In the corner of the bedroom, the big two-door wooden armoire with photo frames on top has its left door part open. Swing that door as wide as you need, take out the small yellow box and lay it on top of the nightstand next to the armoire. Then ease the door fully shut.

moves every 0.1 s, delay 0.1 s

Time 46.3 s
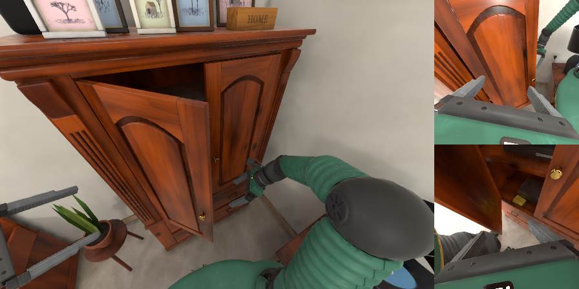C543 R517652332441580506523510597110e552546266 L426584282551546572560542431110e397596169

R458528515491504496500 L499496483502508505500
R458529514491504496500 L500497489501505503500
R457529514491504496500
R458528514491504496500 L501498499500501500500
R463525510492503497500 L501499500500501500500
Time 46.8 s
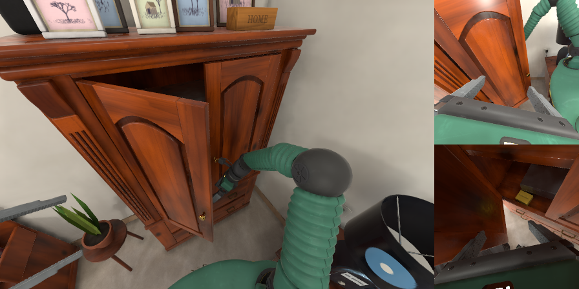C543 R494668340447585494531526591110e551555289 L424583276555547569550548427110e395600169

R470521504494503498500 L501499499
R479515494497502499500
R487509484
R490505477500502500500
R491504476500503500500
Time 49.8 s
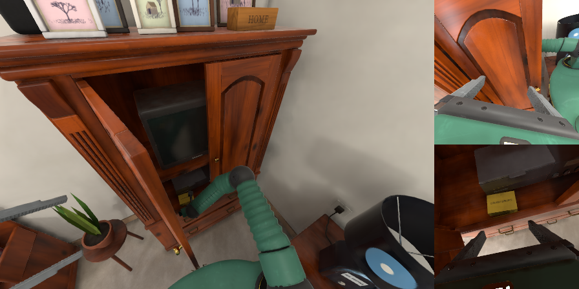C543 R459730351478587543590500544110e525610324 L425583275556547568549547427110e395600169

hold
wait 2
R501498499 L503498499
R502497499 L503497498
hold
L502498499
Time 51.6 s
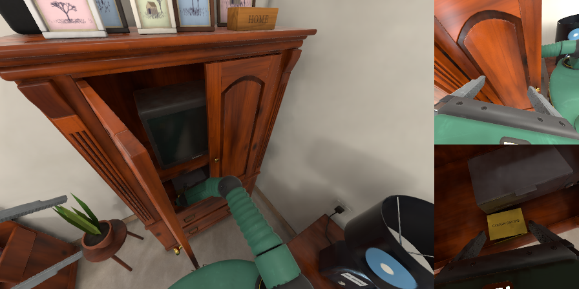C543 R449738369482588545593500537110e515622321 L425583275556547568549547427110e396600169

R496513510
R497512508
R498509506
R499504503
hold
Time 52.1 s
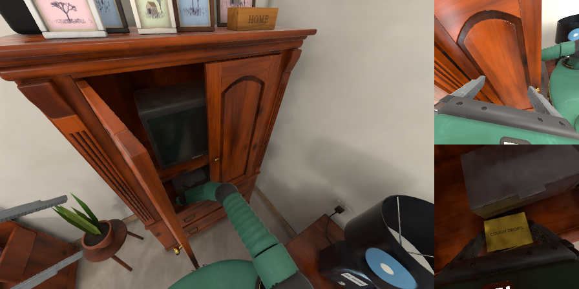C543 R447745374482588545593500537110e512632319 L425583275556547568549547427110e396600168

hold
R501499499500501500494
hold
R501498499500500500494
hold
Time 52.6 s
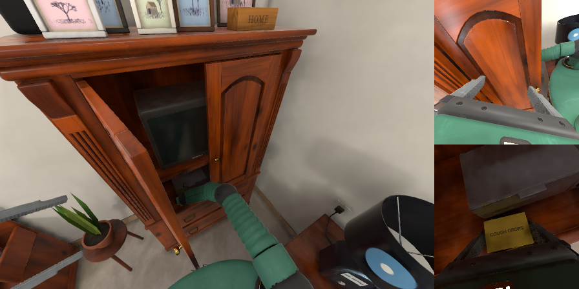C543 R447745374483587545593500537100e512632319 L425583275556547568549547427110e396600169

R501498500500500501494
hold
R501498500500500500494
hold
hold
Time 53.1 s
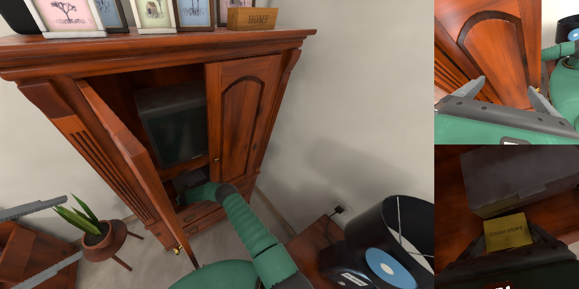C543 R447745374482588545593500537098e512632319 L425583275556547568549547427110e396600168

hold
R501492499
R501484499
R501473500
R502464499
R509460494500501500500
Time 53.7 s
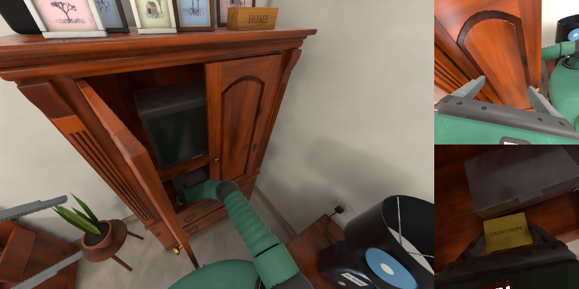C543 R447737374482587545593500537098e515624321 L425583275556547568549547427110e396600168

R518461486
R527466478500502500500
R535470473500504500500
R538472470499504500500
R539472470499504499500
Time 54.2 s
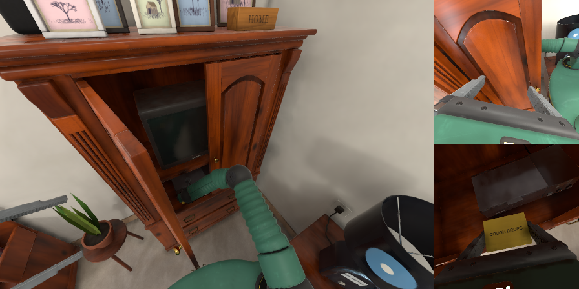C543 R457720366483587547594500534098e524605322 L425583275556547568549547427110e396600169

R539473471499504499500
R539473471500504499500
R539474470500503500500
R538475470499503500500
R536477471499504499500
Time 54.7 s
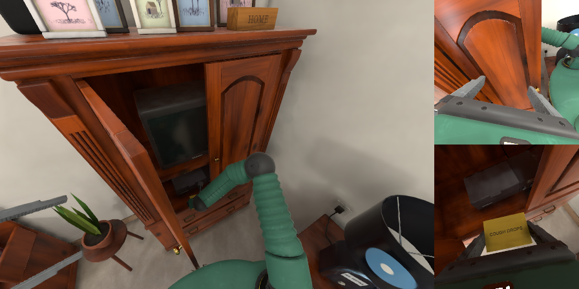C543 R477705350485587548596501528098e537586318 L425583275556547568549547427110e395600169

R533480474500504499500
R524485480
R515490487
R508495494
hold
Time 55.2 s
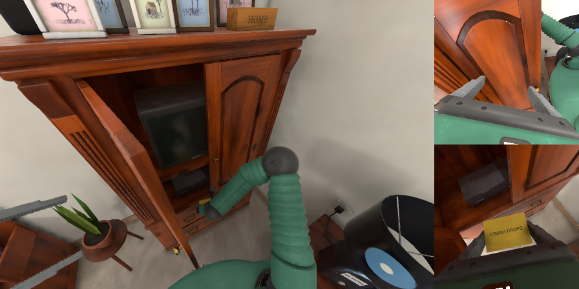C543 R491696338488587548597500524098e545574311 L425583275556547568549547427110e395600169

R501499499500501500500
hold
hold
hold
B497502494
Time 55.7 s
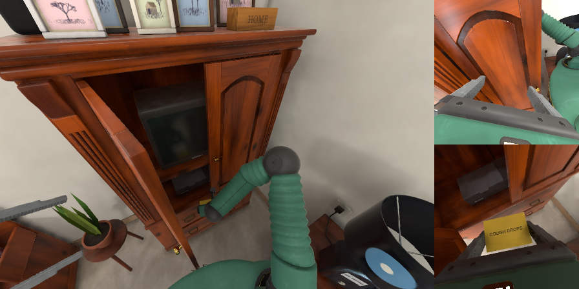C543 R491696338489587548597500523098e545574311 L425583275556547568549547427110e395600169

B491506484
B485510473
B480514462
B475517452
B471521444
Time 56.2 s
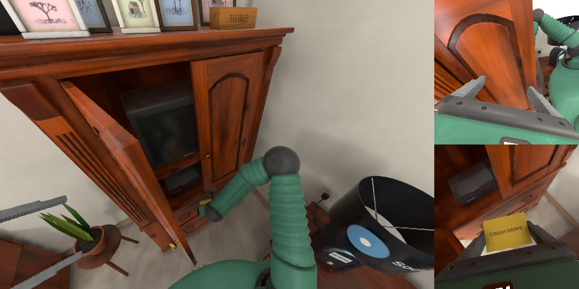C543 R491696337488587548597500523098e543574313 L425583275556548568549547427110e396600168

B467524437
B464526431
B462527427
B461528424
B461528424
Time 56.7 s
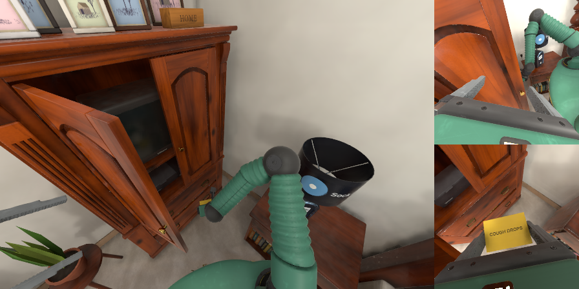C543 R491696338488587548597500523098e545574311 L425583275556547568549547427110e394600169

B462528426
B464527429
B466524434
B469521441
B474519449
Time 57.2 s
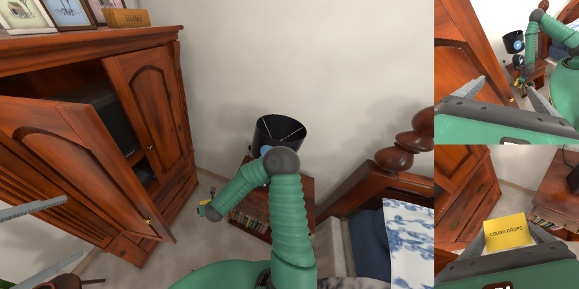C543 R491696338488587548597500523098e546574311 L425583275556547568549547427110e395600169

B478516458
B483511469
B489507480
B495503490
hold
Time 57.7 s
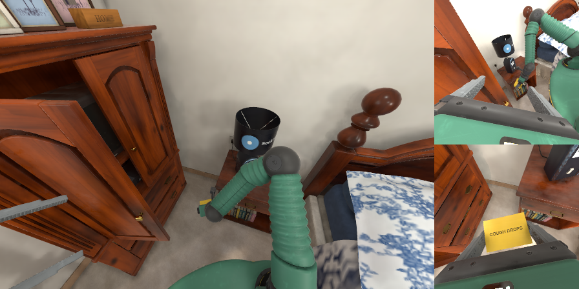C542 R492696338489587548597500523098e546574312 L425583276556547568549548427110e396600170

hold
hold
hold
hold
hold
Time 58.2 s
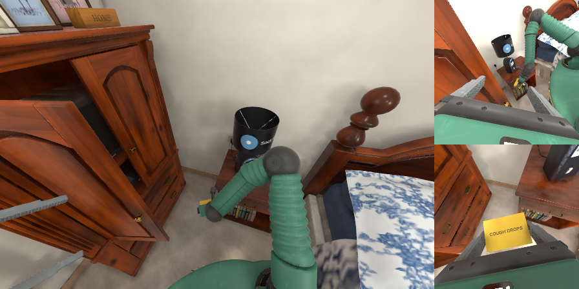C543 R492696338489587548597500523098e545574311 L425583275556547568549547427110e395600169

hold
hold
R507500501500501500500
R514501504500503500500
R525505510500505500500
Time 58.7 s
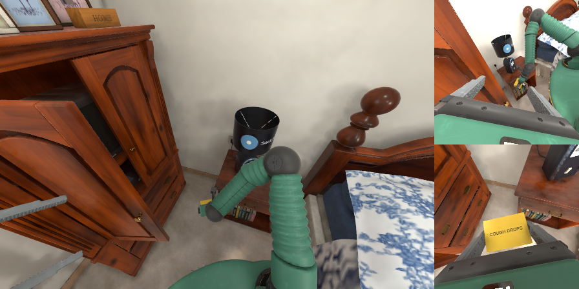C543 R493697338489587548598500522098e546574311 L425583275556547568549547427110e395600169

R535509515500507500500
R543511518500508501500
R548511519500509500500
R551511519501510500500
R551511519501510500500
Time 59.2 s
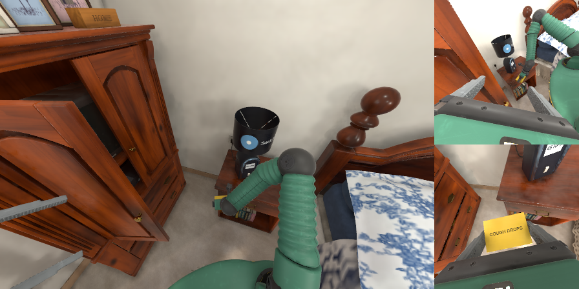C543 R514703348496587549600500508098e557577312 L425583275556547568549547427110e395600169

R549510520500510500500
R547509521500510500500
R546510520500509500500
R547510519500509500500
R548510519500510500500
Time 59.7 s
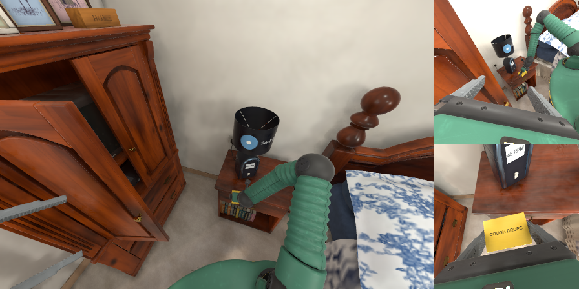C543 R540709359505587549599500490098e571581311 L425583275556547568549547427110e395600169

R548511520500510500500
R547512521501510499500
R547513520501510499500
R547512521500510500500
R546511522500510500500 L501499500500500500460
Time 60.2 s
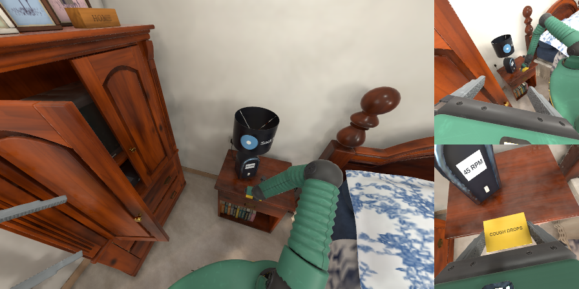C543 R565717370514587547596500471098e580587310 L425583275556547568549547427110e395600169

R545512523500510500500 L501499504500500500460
R544514523501510500500 L501500510500500500460
R544514523501510500500 L500502520500500500460
R543513522500510499500 L500504528500500500460
R539513520500508499500 L499505532500500500460
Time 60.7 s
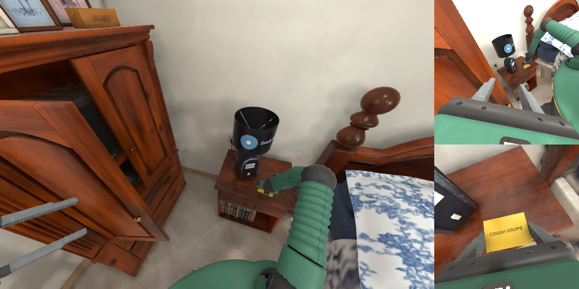C543 R590725383522587543589501454098e582597314 L425584282556548568549547427054e393598172

R532513516500507500500 L499504532500500499460e488493524
R521513510501505500500 L499502524501500500467
R510513507 L499501514501500500500
R505514503 L500500505
R502515502
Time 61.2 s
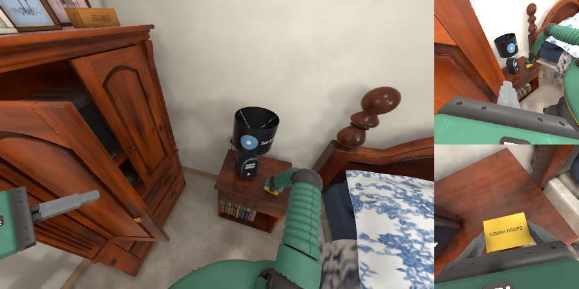C543 R602735389526587541584500446098e580610318 L424586295557547567548547426000e388594182

R501514502
R500511501
R500505500
hold
R500498499
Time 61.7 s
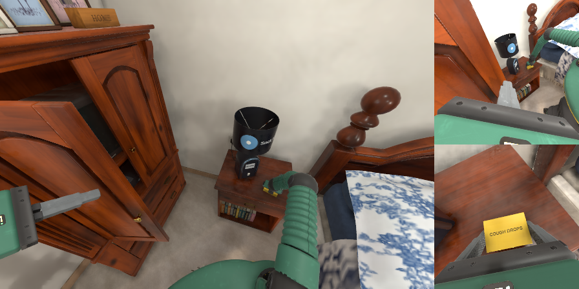C543 R603740390526587541584500446098e580615319 L424586295557547568549547426000e388594182

hold
hold
hold
L499499498
L498499498
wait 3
R500498499500501500514
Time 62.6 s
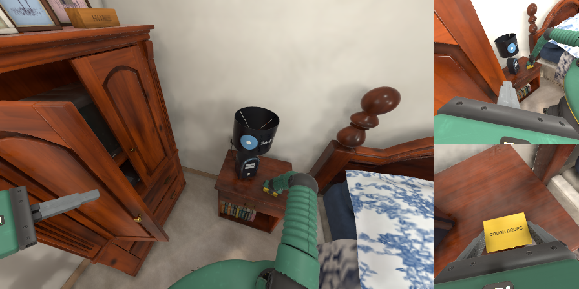C543 R603740390526587541584500446098e580615319 L424586295557547567549547426000e388594182

L500498498
hold
hold
R499496498
R497491495
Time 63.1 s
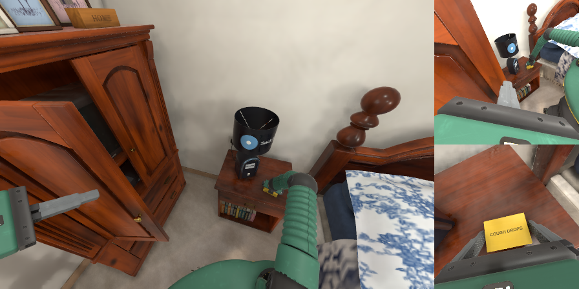C543 R603740390527587541584500445110e580615319 L424586295557547568549547426000e388594182

R495481490
R492469485
R489461480
R488459476
R487460473
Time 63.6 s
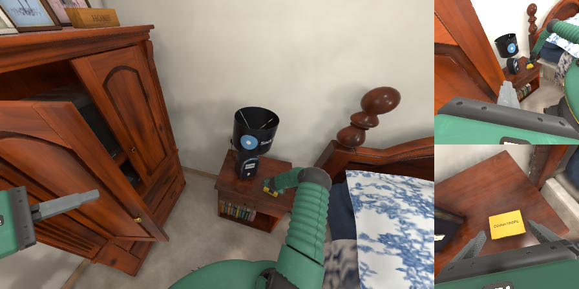C543 R598726383527587542584500445110e582602315 L424586295557547567549547426000e388594182

R487462472
R489469476
R492480483
R495490490
R498496496
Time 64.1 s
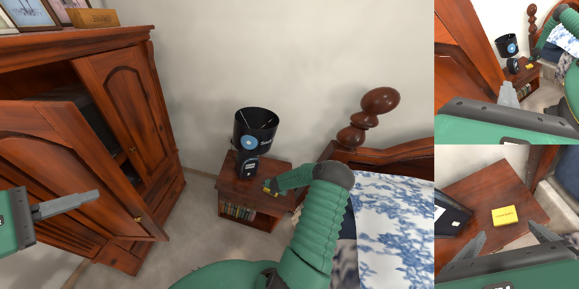C543 R593711372527587542584500445110e583584307 L424586295557547568549547426000e388594182

R500498499
hold
hold
L501499505
L501499512
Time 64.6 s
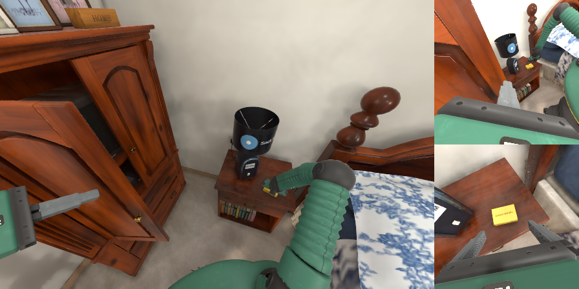C543 R593710372527587541584500445110e582582306 L424586295557547568549547426000e388594182

L501499518
L502499522500499501500
L502499526502496502500
L501499530503493503500
L498498537504490505500e505481515
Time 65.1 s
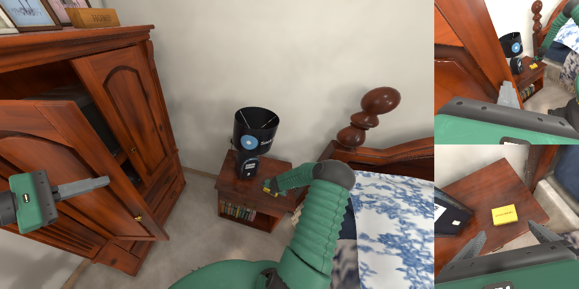C543 R593710372527587541584500445110e582582306 L424587308554547570550549429000e387589189

L496498544504488507500e509475518
L493497550505486508500e515467520
L490497552505485509500e521462523
L485497551504484510500e526461525
L481498549504484510500
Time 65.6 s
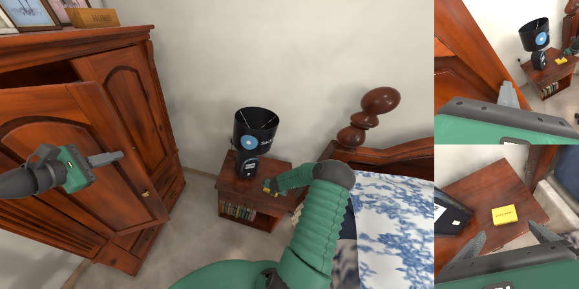C543 R593710372527587541584500445110e582582306 L421586333530548582557560444000e393574200

L478499546503484510500
L476499543502484510500
L473498540502485510500
L471497536502486509500e532481536
L470496531501487509500e526488535
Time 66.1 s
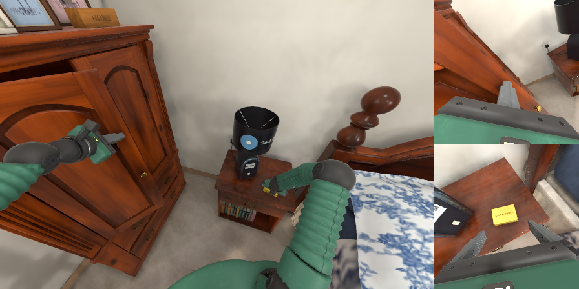C543 R592710372527587541584500445110e581582306 L408587358498548587558572461000e410557218

L469497527500488508500
L470496523500488507500
L471496520500489507500
L472496517499490507500
L473498515499490506500
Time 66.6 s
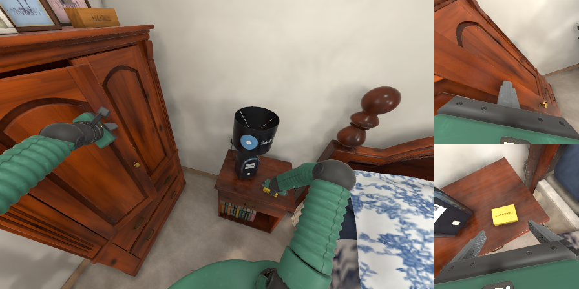C543 R592710371526587541584500445110e582582305 L392586373473548584554579472000e420555238

L474499513499491505500
L476499511499492505500
L478499508499493504500
L480500507498494504500
L482500505498494503500
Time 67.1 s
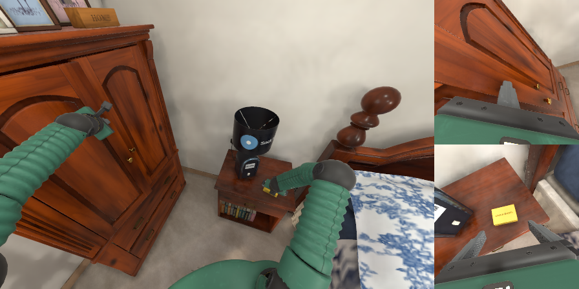C543 R592710371526587541584500445110e582582305 L381586379460547578551582476000e420559247

L485500504499495503500
L487499503500496502500
L489498502500497502500
L491499501
L492499501500498501500
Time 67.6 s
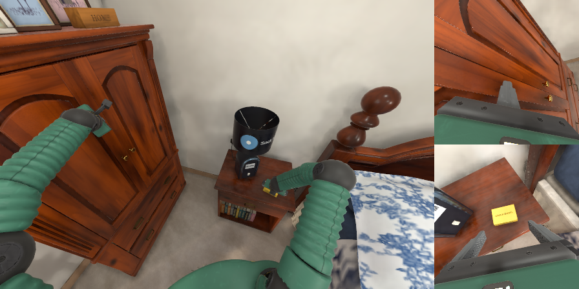C543 R592710371526587541584500445110e582582305 L374586382452547574549584478000e420563255

L492499501
L493499501500499501500
hold
hold
L496498499500500500500
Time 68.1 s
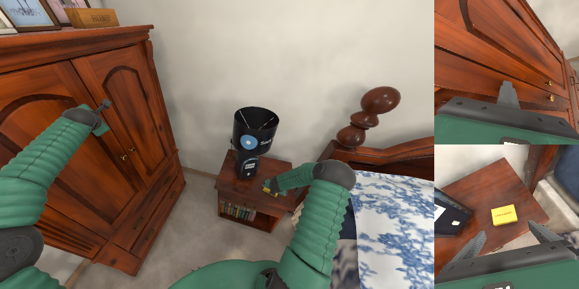C543 R592710371526587541584501445110e581582305 L372587383451547573549584479000e420565257

hold
hold
L501498497e499500499
L509497493e502494494
L523497487
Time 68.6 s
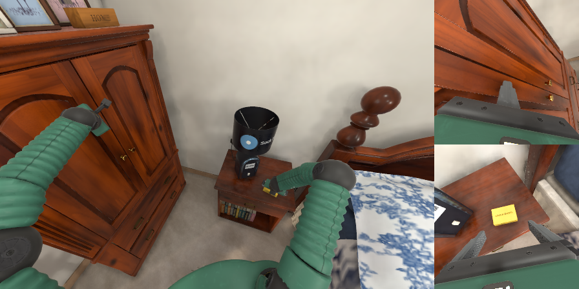C543 R592710371526587541584500445110e582582305 L373587383451548573549584478000e420565257

L535494480500500500540
L541493473500500500540
L543494469500500500540
L539496468499500500540
L533497471499500499540
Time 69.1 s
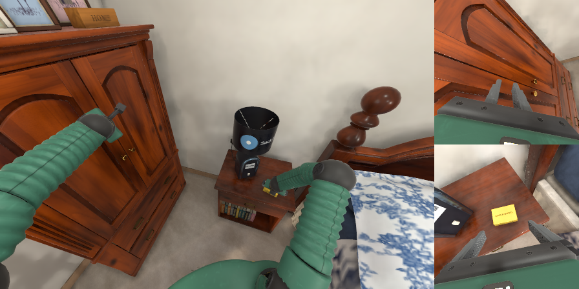C543 R592710371526587541584500445110e582582305 L392584371450546573548585479036e431553244

L523498478499500499540
L513499486499500499540
L505499493499500499528
hold
L499499498
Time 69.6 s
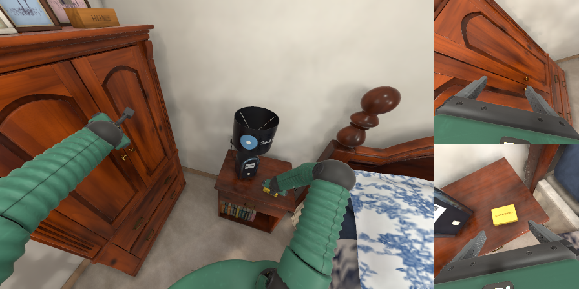C543 R592710371526587541584500445110e581582305 L401584363451547573549584478100e440548235

hold
hold
hold
hold
hold
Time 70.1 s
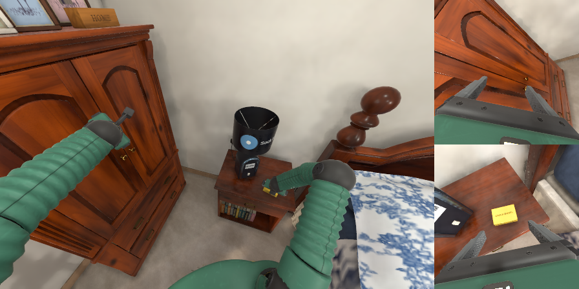C543 R592710371526587541584500445110e581582305 L401584363451548573549584478100e440548235

hold
hold
hold
hold
hold
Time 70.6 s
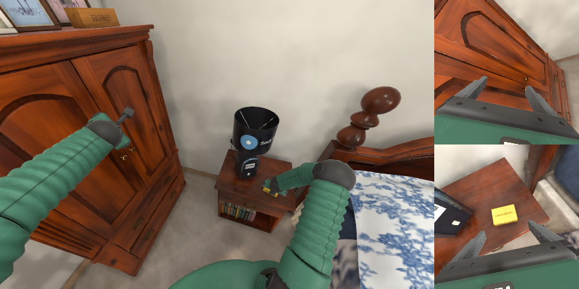C543 R592710371526587541584500445110e581582305 L401584363451548573549584478100e440548235

done
